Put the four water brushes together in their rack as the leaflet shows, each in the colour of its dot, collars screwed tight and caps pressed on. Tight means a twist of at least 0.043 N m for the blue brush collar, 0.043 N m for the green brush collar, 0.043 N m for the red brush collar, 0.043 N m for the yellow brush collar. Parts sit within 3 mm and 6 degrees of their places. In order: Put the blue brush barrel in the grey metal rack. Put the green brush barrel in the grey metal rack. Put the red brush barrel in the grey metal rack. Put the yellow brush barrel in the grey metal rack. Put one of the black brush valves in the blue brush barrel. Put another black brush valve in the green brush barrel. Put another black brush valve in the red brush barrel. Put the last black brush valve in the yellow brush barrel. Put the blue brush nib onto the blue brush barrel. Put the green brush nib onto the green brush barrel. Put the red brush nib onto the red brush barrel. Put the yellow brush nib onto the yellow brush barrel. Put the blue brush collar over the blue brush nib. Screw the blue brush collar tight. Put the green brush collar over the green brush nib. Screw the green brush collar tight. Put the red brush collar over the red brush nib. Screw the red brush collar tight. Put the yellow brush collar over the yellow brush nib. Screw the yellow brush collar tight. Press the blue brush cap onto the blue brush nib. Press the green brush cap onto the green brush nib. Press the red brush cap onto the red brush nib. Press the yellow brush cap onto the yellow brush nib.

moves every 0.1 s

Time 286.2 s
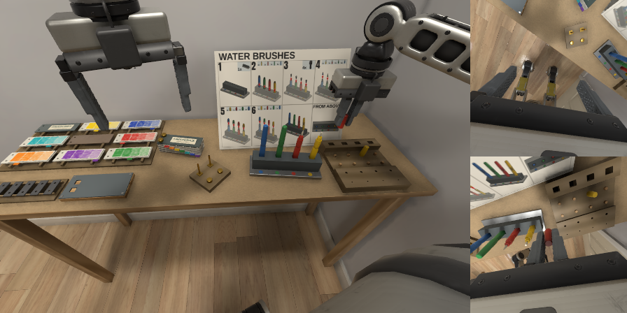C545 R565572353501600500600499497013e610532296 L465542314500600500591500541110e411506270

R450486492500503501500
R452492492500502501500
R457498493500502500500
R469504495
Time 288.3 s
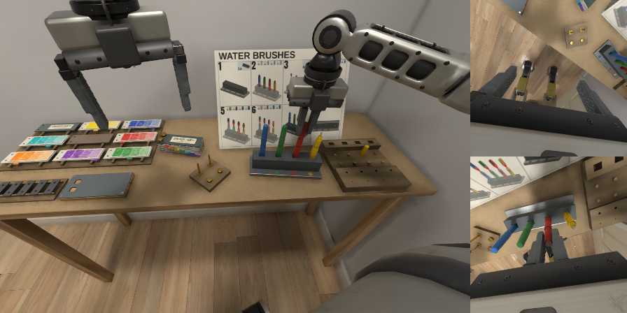C545 R543577349500600500600500494013e600535308 L465542314500600500591500541110e411506269

R500506500
R500506500
R500506500
R500506500
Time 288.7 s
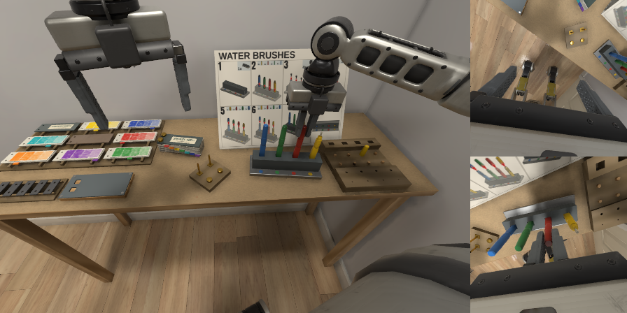C545 R542579349500600500600500494013e600536307 L465542314500600500591500541110e411506269

R500506500
R500508500
R500509500
hold
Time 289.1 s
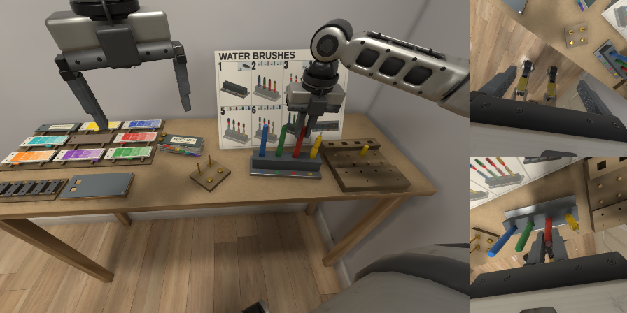C545 R542580349500600501600500494013e601536308 L465542314500600500591500541110e411506270

R500501501
R501501500
hold
hold
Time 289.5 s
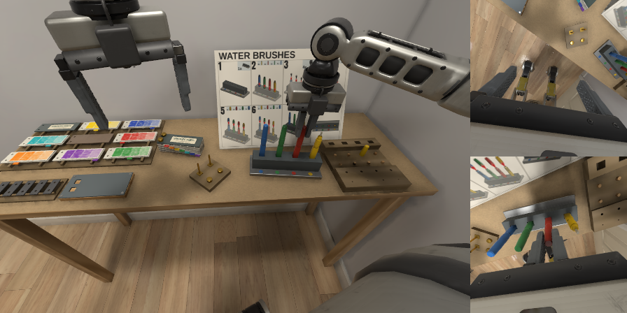C545 R542579349500600500600500494013e600536307 L465542313500600500591500541110e411506269

hold
R500501501
R500500500
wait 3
R500500500500500500515
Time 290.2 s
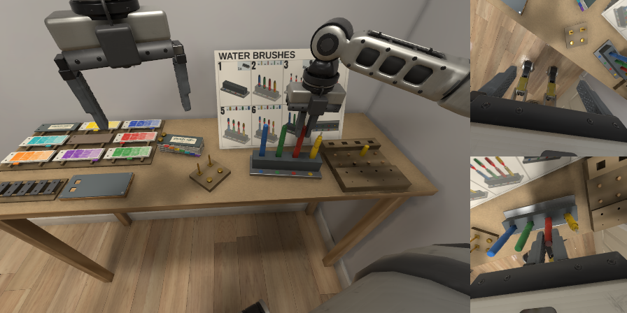C545 R542579349500600500600500494013e600536307 L465542314500600500591500541110e411506269

R500500500500500500510
hold
R500496500
R500491500
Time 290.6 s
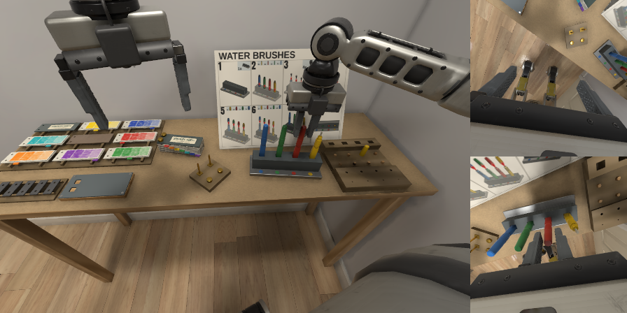C545 R542579349500600500600500494023e600536307 L465542314500600500591500541110e411506269

R500485500
R501479500
R506477502
R514478503500499500500
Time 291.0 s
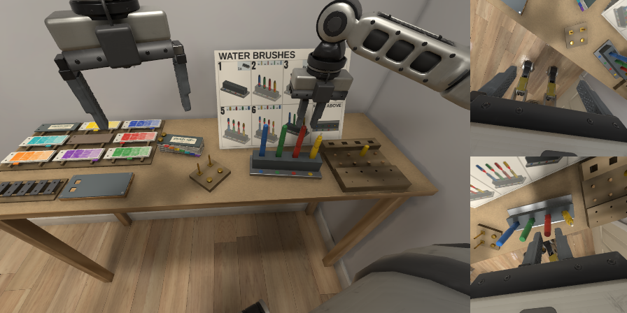C545 R543571349500600500600500494023e600534308 L465542314500600500591500541110e411506269

R528490505500498500500
R542505508500497500500
R549518509500497500500
R549524509500497500500
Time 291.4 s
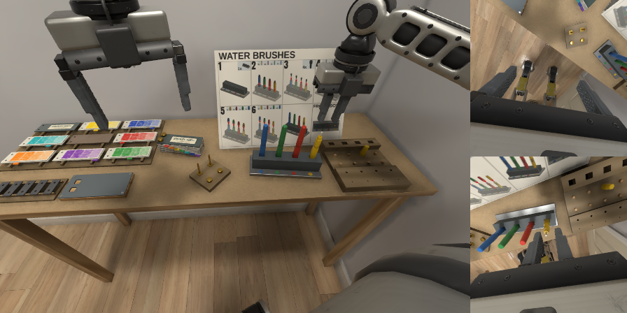C545 R559571352499600500600501497023e607533300 L465542314500600500591500541110e411506269

R548528509500497499500
R547529509500497499500
R547530508500497500500
R546531509500497500500
